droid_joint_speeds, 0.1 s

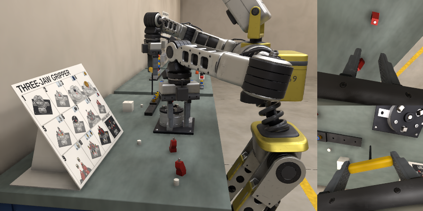R joints 108 31 -86 95 -74 102 -136, 435 -109 1072, 1 -1 -100, -38 93 -1, 79. L joints 116 82 -104 134 -79 96 -20, 296 300 980, 0 0 -100, -95 -30 0, 36. Torso joints 380. Base. Camera 242 1135 1257, 13 -96 -26, -99 -13 0

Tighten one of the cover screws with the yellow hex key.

[-0.01, -0.15, 0.10, 0.32, 0.11, -0.02, 0.07, 0.38, 0.00, 0.00, 0.00, 0.00, 0.00, 0.00, 0.00, 0.67, 0.000, 0.000, 0.000, 0.00]
